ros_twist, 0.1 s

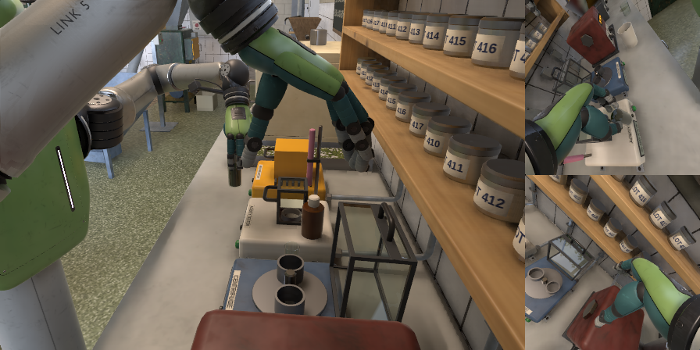R 585 0 427, 0 0 -100, 88 47 0, 96, tips 15 -12 123, 21 106 124, 4 106 125, -13 107 122, -28 104 102. L 309 380 223, -1 0 -100, -53 85 0, 26, tips 15 -25 124, 24 -66 125, 6 -67 125, -10 -43 56, -22 -42 51. Camera 685 -358 577, -34 84 -43, 93 38 0

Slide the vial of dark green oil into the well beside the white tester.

right_twist: {linear: {x: 0.000, y: 0.001, z: 0.000}, angular: {x: 0.00, y: 0.00, z: 0.00}}
right_gripper: {position: 0.096}
right_thumb: {thumb_x: 0.000, thumb_y: 0.000, thumb_z: 0.000}
right_index: {index_x: 0.000, index_y: 0.000, index_z: 0.000}
right_middle: {middle_x: 0.000, middle_y: 0.000, middle_z: 0.000}
right_ring: {ring_x: 0.000, ring_y: 0.000, ring_z: 0.000}
right_little: {little_x: 0.000, little_y: 0.000, little_z: 0.000}
left_twist: {linear: {x: 0.164, y: -0.155, z: 0.009}, angular: {x: -0.01, y: -0.03, z: 0.34}}
left_gripper: {position: 0.011}
left_thumb: {thumb_x: 0.000, thumb_y: 0.000, thumb_z: 0.000}
left_index: {index_x: 0.000, index_y: 0.000, index_z: 0.000}
left_middle: {middle_x: 0.000, middle_y: 0.000, middle_z: 0.000}
left_ring: {ring_x: 0.000, ring_y: 0.000, ring_z: 0.000}
left_little: {little_x: 0.000, little_y: 0.000, little_z: 0.000}
